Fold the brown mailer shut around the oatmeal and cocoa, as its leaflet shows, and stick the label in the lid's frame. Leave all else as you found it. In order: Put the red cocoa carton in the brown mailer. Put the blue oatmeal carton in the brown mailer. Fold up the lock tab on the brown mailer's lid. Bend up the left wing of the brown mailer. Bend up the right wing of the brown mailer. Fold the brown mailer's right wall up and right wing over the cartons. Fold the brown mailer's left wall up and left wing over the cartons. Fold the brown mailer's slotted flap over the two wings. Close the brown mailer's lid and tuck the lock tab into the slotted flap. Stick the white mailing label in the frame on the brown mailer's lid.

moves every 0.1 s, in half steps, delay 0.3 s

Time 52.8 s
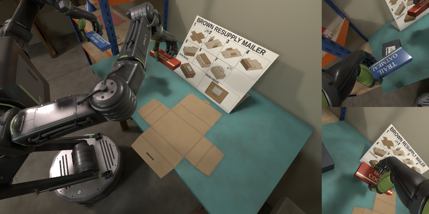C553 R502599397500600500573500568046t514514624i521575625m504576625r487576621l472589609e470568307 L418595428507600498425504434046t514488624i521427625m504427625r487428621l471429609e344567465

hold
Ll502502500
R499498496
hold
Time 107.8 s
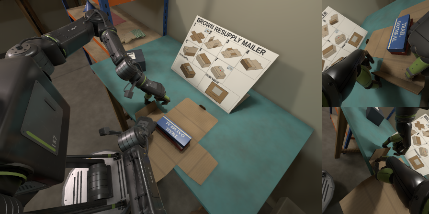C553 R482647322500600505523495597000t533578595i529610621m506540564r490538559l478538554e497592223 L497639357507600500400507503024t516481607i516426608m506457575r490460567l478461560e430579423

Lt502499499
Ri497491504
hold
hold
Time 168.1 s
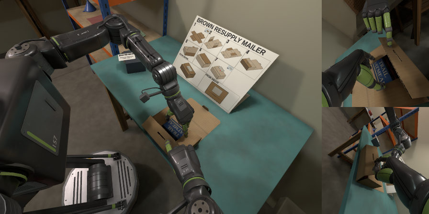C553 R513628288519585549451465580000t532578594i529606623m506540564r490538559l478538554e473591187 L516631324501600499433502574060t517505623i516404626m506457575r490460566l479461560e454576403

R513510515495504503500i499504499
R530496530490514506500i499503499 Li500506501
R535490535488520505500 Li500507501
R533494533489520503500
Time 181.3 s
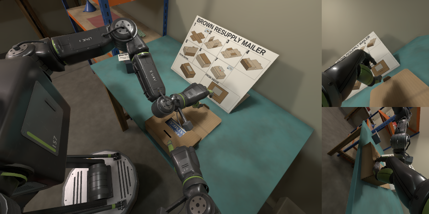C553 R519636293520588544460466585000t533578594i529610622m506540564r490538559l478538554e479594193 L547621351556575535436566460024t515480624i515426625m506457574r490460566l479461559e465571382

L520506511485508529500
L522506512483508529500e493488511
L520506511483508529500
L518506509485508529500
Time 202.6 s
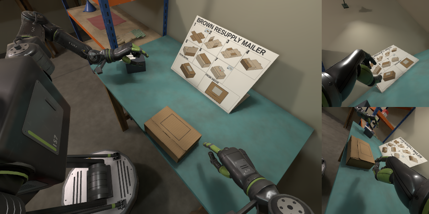C553 R544626288491595530474469591000t533578594i529610622m506540564r490538559l478538554e493587217 L475610404587548506452588497024t515480624i515426625m506456574r490460566l479461559e352584424

L492498504 B462529552
B470523542
B482514526
hold
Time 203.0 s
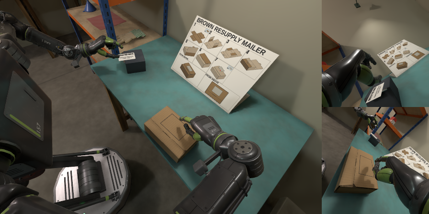C553 R522624319487595528459470586000t533578594i529610622m506540564r490538559l478538554e485587239 L436610422586547519454588489024t515480624i515426625m506456574r490460566l479461559e314584422

hold
hold
hold
hold
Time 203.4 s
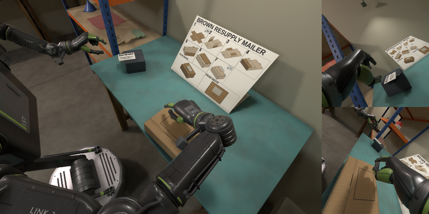C553 R517625326486595527456469584000t533578594i529610622m506540564r490538559l478538554e482587246 L426610425585547523454588488024t515480624i515426625m506456574r490460566l479461559e304584421

hold
hold
hold
L503506499t499499500i500502500
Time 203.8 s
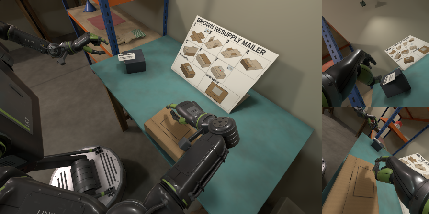C553 R517625326486595527456469584000t533578594i529610622m506540564r490538559l478538554e483587246 L426610426585547523455588487024t515480624i515426625m506456574r490460566l479461559e303584421

L504518500t500494499i501507499m500500499r500500499
L510534503t499499500i500502500m500501500r499500500e535488529
L516548504t501490499i501510499m500500499r500500499l500500499e551488537
L518554505t500502501i500498501m500500501r500500501l501500500
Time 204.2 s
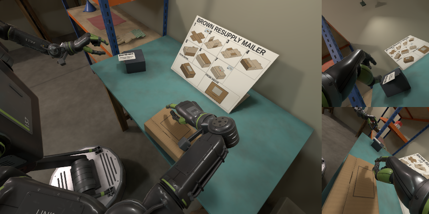C553 R517625326486595527456469584000t533578594i529610622m506540564r490538559l478538554e483587246 L427612426585547523454588488022t515479624i515428625m506456574r490460566l479461559e305584422

L516552504l500500501
L513538502l500500501
L506522501
L501508498
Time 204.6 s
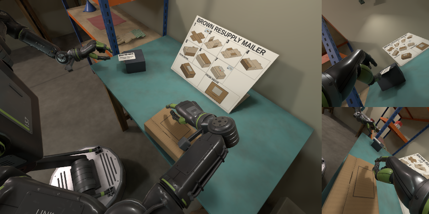C553 R517625326486595527456469584000t533578594i529610622m506540564r490538559l478538554e483587246 L430624427585547523454588488018t515477624i516430625m506456574r490460566l479461559e316583429

L499502497
hold
hold
L504498500
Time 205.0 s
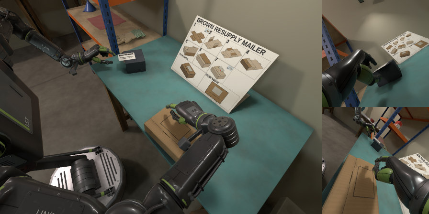C553 R517625326486595527456469584000t533578594i529610622m506540564r490538559l478538554e482587246 L432627428585547523454588488021t515479624i515428626m506456575r490460566l479461560e320583431

L512498504
L521500506
L532502507
L535502506
L532500507e530510508
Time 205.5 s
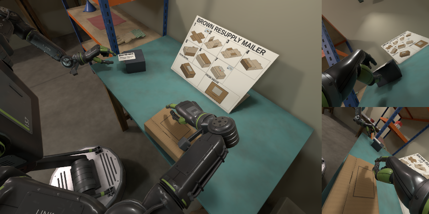C553 R517625326486595527456469584000t533578594i529610622m506540564r490538559l478538554e483587246 L434627428585547523454588488021t515479624i515428626m506456575r490460566l479461560e323584432

L524500505
L514500503
hold
hold
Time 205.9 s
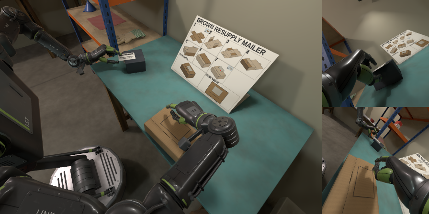C553 R517625326486595527456469584000t533578594i529610622m506540564r490538559l478538554e482587246 L441628430585547523454588488021t515479624i515428626m506456575r490460566l479461560e329585434

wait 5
Lt500494500i500506500
L498498499
Li500506500
Lt500496500i500506500
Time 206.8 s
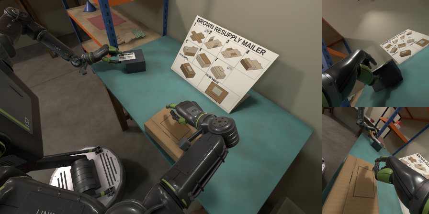C553 R517625326486595527456469584000t533578594i529610622m506540564r490538559l478538554e482587245 L442628431585547523454588488021t515479624i515428626m506456575r490460566l479461560e330586435

Lt500496500i500506500
Lt500496500i500506500
Lt500496500i501506500
Lt500496500i501506500
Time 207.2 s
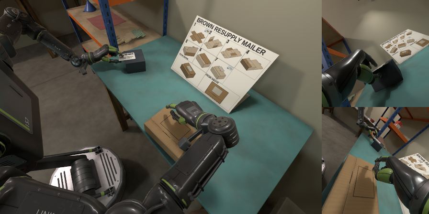C553 R517625326486595527456469584000t533578594i529610622m506540564r490538559l478538554e482587245 L442628431585547523454588488010t515472624i516436626m506456575r490460566l479461560e330586435

Lt500496500i501507500
Lt500495500i500502499
Lt500495500i500501499
Lt500495500i500500499
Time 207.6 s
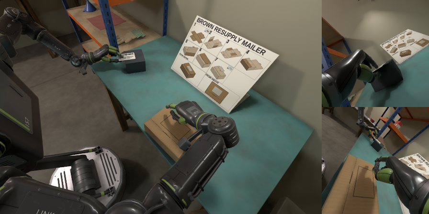C553 R517625326486595527456469584000t533578594i529610622m506540564r490538559l478538554e482587246 L442628431585547523454588488002t515467624i516443626m506456575r490460566l479461560e330586435

Lt500495500i500499499
Lt500499500i500502499
Lt500494497i502512496m500500498r500500499l500500499
L500498500t501487495i503519494m500500497r500500497l501500497
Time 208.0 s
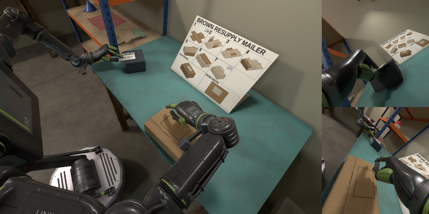C553 R517625326486595527456469584000t533578594i529610622m506540564r490538559l478538554e483587246 L442628431585547523455588488000t515462625i516445626m506456575r490460566l479461560e330586435

R501498494 L500496500t502483493i504521492m500500497
R507498486500502500500 L498494499m500500497r500500497l501499497
R517500471500506500500 L501488498m500500497r500500497l501500497
R529502452500508500500 L501480498m500500497r500500497
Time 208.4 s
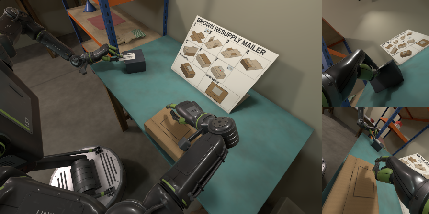C553 R517625326486595527456469584000t533578594i529610622m506540564r490538559l478538554e482587245 L443627431585547523455588488000t516460624i516448626m506456572r490460565l479461558e330585435

R539504437500512500500 L501470498m500500497r500500497l500500498
R547504425500514500500 L499458497
R549504420500514500500e496498485 L495448497i503517493m500500497r500500497l500500498
R552504419500514500500e497496492 L496438496
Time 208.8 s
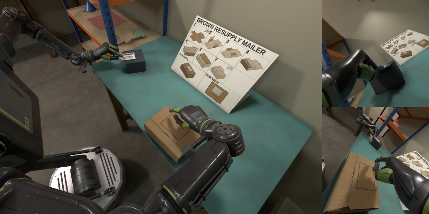C553 R522625318487595528460469586000t533578594i529610622m506540564r490538559l478538554e481588241 L443624431585547523454588488000t516459623i517450625m506456569r490460561l480461555e328585434

R549506424500512500500e499494502 L502438487500502500500m500500497r500499498l500499498
R542506434500512500500 L511448474500508500500
R532502449500510500500 L524466456501514503500
R520502465498506499500 L538486438500518504500m500499498r499499499l500499499
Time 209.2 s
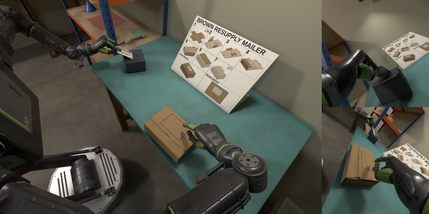C553 R533627300490595529470469590000t533578594i529610622m506540564r490538559l478538554e481587239 L443613430585547523454588488000t516460623i518450625m506456566r491460558l479461553e322582432

R509500482 L548496428499520502500
R504498493 L550500422498522504500
L550500422498524504500r500498499l500499500e573494519
L550500422500524504500
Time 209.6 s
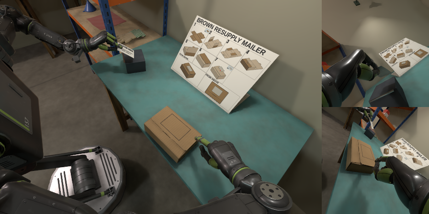C553 R540628290492595530475469592000t533578594i529610622m506540564r490538559l478538554e481587241 L450607419586549513451587493000t516460623i518450625m506456563r490459557l478459551e330582435

L550500422500522504500
L550500422498522504500
L550500422498524504500e585498500
L552502423498524504500e584494497
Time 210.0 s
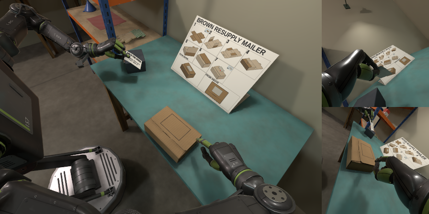C553 R540628290492595530475469592000t533578594i529610622m506540564r490538559l478538554e481587241 L462608401585552498448585501000t516460623i518450625m506455562r490457556l478458551e347582438

L552502423500522504500e588496490
L550500422500522504500e586498485
L549500424498522504500e578500483
L549500424498522504500e579506477
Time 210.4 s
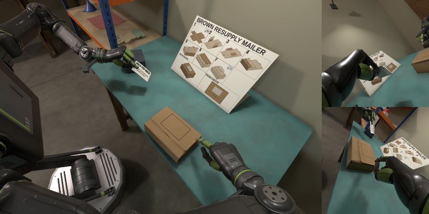C553 R540628290492595530475469592000t533578594i529610622m506540564r490538559l478538554e481587241 L474609383582555482446584510000t516460623i518450625m506455562r490457556l478458551e365581437

L549500424498522504500e579504472
L552500423500522504500
L552500423500524504500
L551500425498524504500e566528462
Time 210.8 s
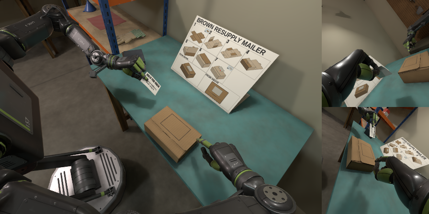C553 R540628290492595530475469592000t533578594i529610622m506540564r490538559l478538554e481587241 L485610366575558468445582519000t516460623i518450625m506455562r490457556l478458551e383581432

L550500427498522504500e565540454
L552498423498522504500e560568447
L549500424498522504500e553600435
L548500432499520502500t503485494i502516493e546610422
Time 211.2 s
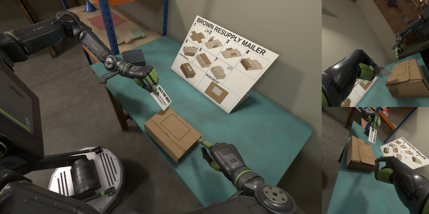C553 R540628290492595530475469592000t533578594i529610622m506540564r490538559l478538554e481587241 L498610348566560455447580528000t516460623i518450625m506455562r490457556l478458551e399587423

L539500446499516502500e539588423
L525500463497510501500
L513498479500506500500i503514494
L502496492500502500500
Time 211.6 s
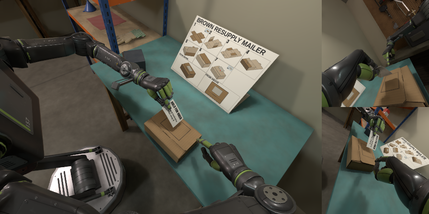C553 R540628290492595530475469592000t533578594i529610622m506540564r490538559l478538554e481587241 L509611331556562445450578536000t516460624i517451625m506455562r490457556l478458551e409607408

hold
L496498503
hold
hold
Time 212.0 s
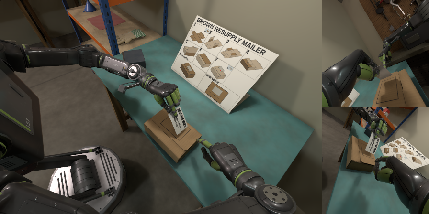C553 R540628290492595530475469592000t533578594i529610622m506540564r490538559l478538554e481587240 L512611327553562442450578538000t516459623i517450625m506455562r490457556l478458551e411609404

hold
R494496504 L496498503
hold
hold
L497496501
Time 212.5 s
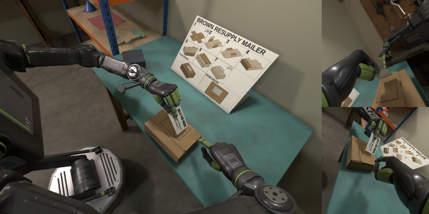C553 R540628290492595530475469592000t533578594i529610622m506540564r490538559l478538554e481587240 L512611327553562442450578538000t516459623i517450625m506455562r490457556l478458551e411609404

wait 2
L496500498501500498500
L498504495
L500508491502498496500
L503510490502496496500
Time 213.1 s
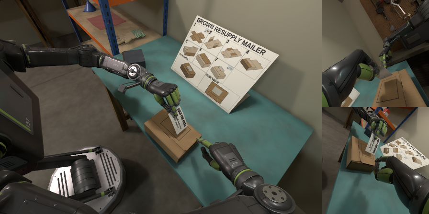C553 R540628290492595530475469592000t533578594i529610622m506540564r490538559l478538554e481587240 L512611327553562442451578538000t516459623i517449625m506455562r490457556l478458551e411610404

L500510491504496497500
L500506496
L498500499
hold
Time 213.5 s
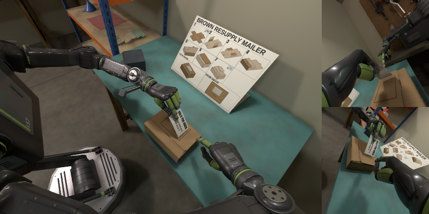C553 R540628290492595530475469592000t533578594i529610622m506540564r490538559l478538554e481587240 L513614325556562445451578538000t516459623i517449625m506455562r490457556l478458551e412610403

hold
L497502501
L496508503
L492514507
R495498502 L487520512
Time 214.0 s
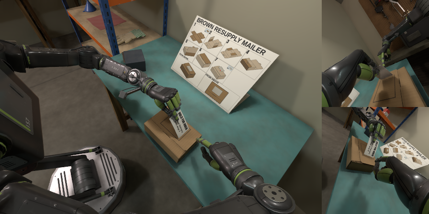C553 R540628290492595530475469592000t533578594i529610622m506540564r490538559l478538554e481587240 L513615325556562445451578539000t516459623i517449625m506455562r490457556l478458551e412610402

R487498509 L487522513
R477500520 L485522512498502499500
R462504535 L486524511
R452508547 L489524508
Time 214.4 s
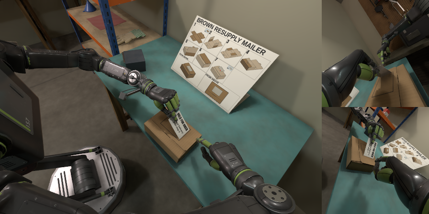C553 R540628290492595530475469592000t533578594i529610622m506540564r490538559l478538554e481587239 L512619327556562445451578539000t516459623i517449625m506455562r490457556l478458551e409615402

R451512549e488506474 L492518507
R453518544e490502479 L495512506
R466522532502500501500e494510490
R480524517
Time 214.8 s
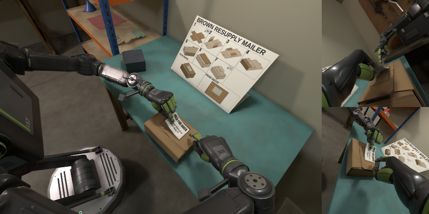C553 R532630299492595529475470592000t533578594i529610622m506540564r490538559l478538554e478589232 L509625329556562444452579539000t516459623i517449625m506455562r490457556l478458551e406622401

R491522509 L498496499
R496518504
R495518502
R495516502498500499500 Li503517493
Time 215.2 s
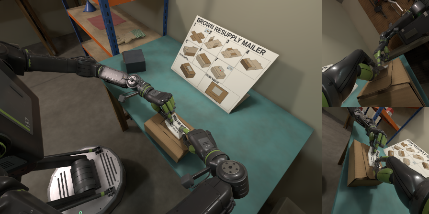C553 R526635305492595530476469592000t533578594i529610621m506540564r490538559l478538554e477591230 L509626329556562444452579539000t516459623i517450625m506455562r490457556l478458551e405622400

R496514503i500497501
Ri500496502
Ri500494502
Ri499493502
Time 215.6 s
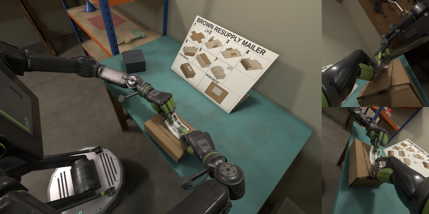C553 R526637305492594532476467591000t533578594i529614620m506540564r490538559l478538554e477592230 L509626329556562444452579539000t516459623i517449625m506455562r490457556l478458551e405622400

Lt503489496i502513495
R495510502 Lt501496499i501504499
Ri499492503 Lt500501500i500499500
Ri499491504 Lt500503500i500497501
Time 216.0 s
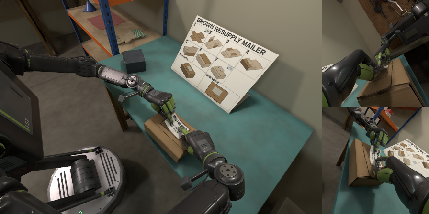C553 R526637305491594532476466591000t533578594i529613619m506540564r490538559l478538554e477592231 L509626329556562444452579539000t516459623i517450625m506455562r490457556l478458551e405623400

Ri499490504 Lt500505500i499495500
Ri500492503 Lt500510501i498489500m500501505r500502503l501502502
Ri500491504 Lt500511501m500501506r500502506l500501503
Lt500510501i499494499m500499507r500501504l501502505
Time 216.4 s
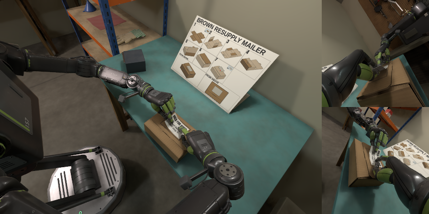C553 R526637305491594533476466591000t533578594i529613620m506540564r490538559l478538554e477592231 L509626329556562444452579539000t515462623i517447626m506455562r490457556l478458551e405623400

Ri499490504 Lt501507500m500500506r500500502l500501503
Lt500507500m500501505r500500502l501502503
Ri499491503 Lm500501504l501501503
Ri499490503 L496500503r500500502
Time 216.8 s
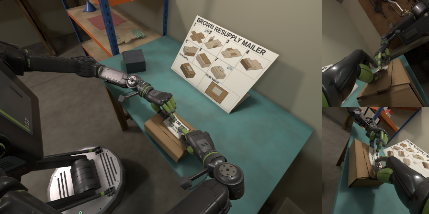C553 R526637305491594533476466591000t533578594i529612621m506540564r490538559l478538554e477592230 L509626329556562444452579539008t515471624i515439626m507455569r490459561l479460555e405622400

L494500504t501505501r500500502l500500502
Ri499489504 L491500509r500500502
Ri499489504 L487500513t501505502r500500502
Ri499488504 L482500518
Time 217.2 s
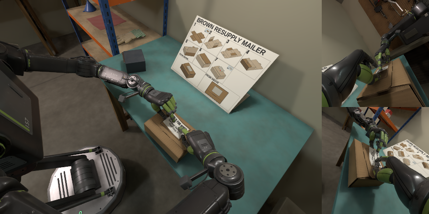C553 R526637305491594533476466591000t533578594i529612621m506540564r490538559l478538554e477592231 L509625329556561444452579539009t515472623i515439626m507457574r490459563l479461558e405622400

L480500521r500501501
Ri497487505 L474496529
R500510496i497486505 L467490535
R500504496 L461476543
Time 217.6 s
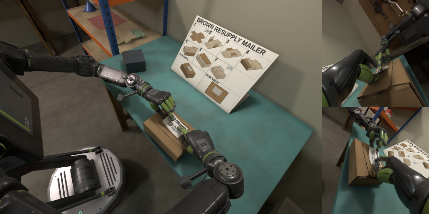C553 R526637306491594533476466591000t533578594i530613620m506540564r490538559l478538554e477592231 L507625331556561444452579539009t516472624i515439626m507457574r490459565l479461559e403623403

R500498496i497486504 L455460549t499500500e460474554
R499488497i497487504 L451452554t500493500e457470554
R496480500i497487503 L450452551t500492499e458470548
R483480512 L461460538e464476536
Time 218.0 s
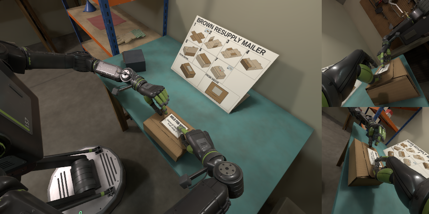C553 R526636306491594532476467591000t533578594i530611621m506540564r490538559l478538554e477592231 L499622340556562444452579538014t515476625i515439626m507457574r490460566l479461559e395619413

R472486524i499492501 L474472525e478486521
R475504523i502507498 L486486511e489496508
R484518514i502511497 Le497500501
R492518507i502508498 L497498501
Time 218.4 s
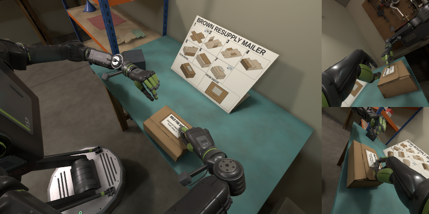C553 R524633307492595530476469592000t533578594i526598624m506540564r490538559l478538554e477590229 L491613349556561444452579538006t515469624i515439626m507457574r490460566l479461559e387613422

R496512504i501505499
R496498503i501503500
R493486505i500503499
R483478516i500502499
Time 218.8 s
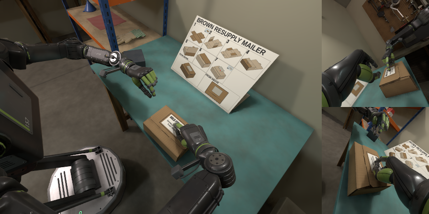C553 R521635310492595531476468592000t533578594i528607622m506540564r490538559l478538554e476591229 L490612350556562444452579539006t515469624i515439626m507457574r490460566l479461559e387613422

R475478523i500501500
R471494526i500499500
R475512523
R484522514i500499500
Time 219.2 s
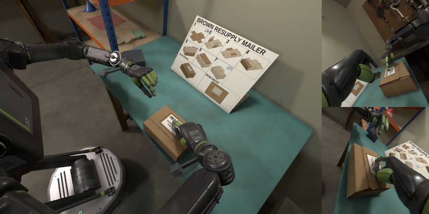C553 R519633313492595530476469592000t533578594i529611621m506540564r490538559l478538554e476590229 L490612350556562444452579538006t515469624i515439626m507457574r490460566l479461559e387613422

R493522505e499506502
R496508503e503496504
R497498501i500498501
R497486501
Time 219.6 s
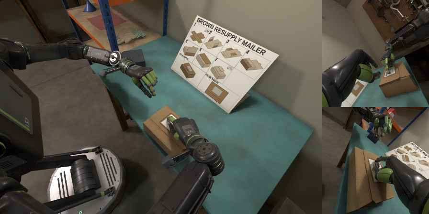C553 R515636317492595530476469592000t533578594i529611621m506540564r490538559l478538554e476592229 L490612350556562444452579539006t515469624i515439626m507457574r490460566l479461559e387613422

R499472497i500497501
R508458488
R521450477i500500501
R539454459i500501500
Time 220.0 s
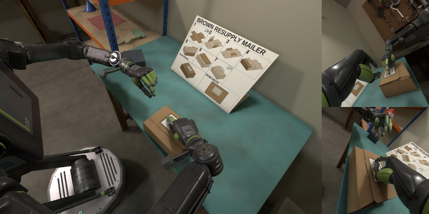C553 R515634316492595530476469592000t533578594i529610621m506540564r490538559l478538554e476590228 L490612350556562444452579539006t515469624i515439626m507457574r490460566l479461559e387613422

R553460444
R562466435
R565468432e514480530
R565468434498500499500
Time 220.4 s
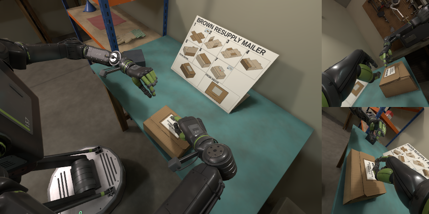C553 R522625309492595530476469592000t533578594i529610622m506540564r490538559l478538554e477587229 L490612350556561444452579539006t515469624i515439626m507457574r490460566l479461559e387613422

R561468437
R549474446
R536480460
R518486478
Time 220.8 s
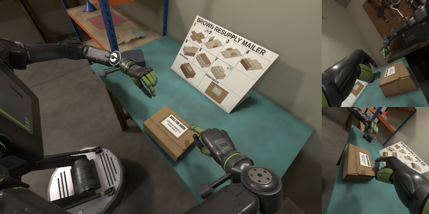C553 R536619294492595531476468592000t533578594i529610621m506540564r490538559l478538554e481583237 L490612350556562444452579539006t515469624i515439626m507457574r490460566l479461559e387613422

hold
hold
hold
L491492504t500502500i500497500
